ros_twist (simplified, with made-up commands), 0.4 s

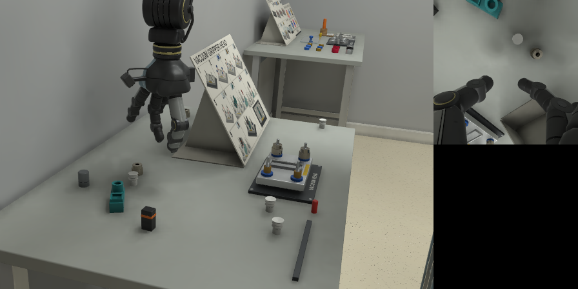R 558 248 112, 0 0 -100, 83 -56 0, 42, tips 0 -34 175, 30 125 157, 0 31 178, -30 124 157. Base. Camera 50 1141 488, 37 -86 -35, -91 -41 5

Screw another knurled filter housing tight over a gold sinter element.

twist: {linear: {x: 0.158, y: -0.020, z: -0.056}, angular: {x: 0.00, y: -0.01, z: 0.84}}
gripper: {position: 0.042}
thumb: {thumb_x: 0.000, thumb_y: 0.000, thumb_z: 0.000}
index: {index_x: 0.000, index_y: 0.000, index_z: 0.000}
middle: {middle_x: 0.000, middle_y: 0.000, middle_z: 0.000}
ring: {ring_x: 0.000, ring_y: 0.000, ring_z: 0.000}
cmd_vel: {linear: {x: 0.000, y: 0.000}, angular: {z: 0.000}}
